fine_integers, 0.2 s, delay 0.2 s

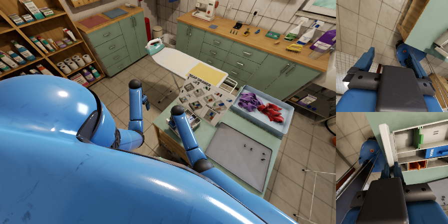R 412 134 134, -1 0 -100, 93 -37 -1, 14. L 440 429 182, 0 0 -100, 0 -100 0, 94. Base. Camera 91 31 905, 46 23 -86, 45 -89 0
41216,13418,13420,-25950,-17597,63,1380,43965,42938,18201,31411,17,3,9400,0,0,0

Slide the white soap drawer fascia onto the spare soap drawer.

41181,13393,12626,-25955,-17594,49,0,43950,42925,18218,31413,16,9,9400,8,14,3
